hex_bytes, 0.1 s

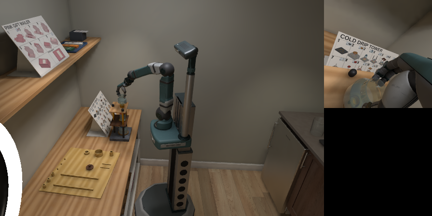R -299 856 1816, 1 100 0, -78 0 62, 44, tips 15 17 124, 24 76 126, 7 76 125. Base. Camera 1252, 2 47 88, 100 -4 0

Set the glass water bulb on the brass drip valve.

80080080080080080080F8007CE800801829801800823801800800800
